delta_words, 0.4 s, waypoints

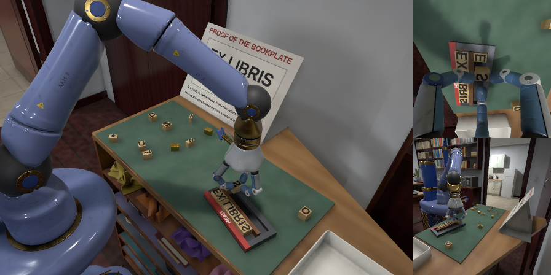R 104 578 527, 0 100 -1, 100 0 9, 23, tips 0 -23 133, 19 11 133, -12 7 129. Base. Camera 642, 2 62 78, 100 -4 0

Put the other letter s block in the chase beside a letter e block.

R left 3 down 15 near 1 tipnear 1 cw 2 tipright 2 close 15t500505497i495492496m500500500 B500500500
